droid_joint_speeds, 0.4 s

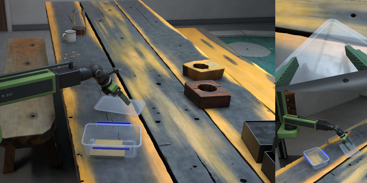R joints 24 94 3 -51 -5, 765 -303 46, 60 -22 -77, -34 -94 0, 110. Torso joints 494. Camera -810 -1292 969, 79 44 -43, 51 -86 4

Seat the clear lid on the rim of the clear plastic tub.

[0.00, -0.004, 0.00, 0.02, 0.00, 0.00, -0.024]
